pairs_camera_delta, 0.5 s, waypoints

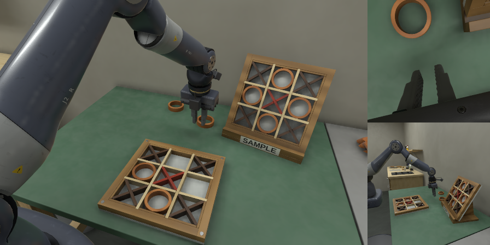R 52 -7 782, 3 74 67, 90 26 -34, 21. Base. Camera 506, 2 -82 -57

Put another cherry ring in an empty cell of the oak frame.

position x=+31 y=-36 z=+72 rotation rx=+1.9 ry=+12.9 rz=+6.6 | base forward=+0 left=+0 turn_left=+0.0
